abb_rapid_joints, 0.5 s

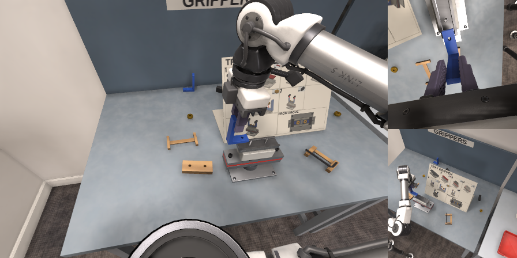R joints 92 109 -61 124 -57 101 125, 546 -133 217, 0 0 -100, -100 -9 0, 21. Torso joints 586. Base. Camera 249 -5 527, 67 -5 -74, -7 -100 0
MoveAbsJ [92.1,109.2,-61.2,123.8,-57.5,101.2,124.6], vmax, fine, tool0;
g_MoveTo 21.1;
Set_torso [586.3];
Set_base [0.0,0.0,0.0];

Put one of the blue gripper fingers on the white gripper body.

MoveAbsJ [93.5,108.2,-62.2,122.4,-59.1,101.9,121.9], vmax, fine, tool0;
g_MoveTo 0.2;
Set_base [0.0,0.1,0.0];
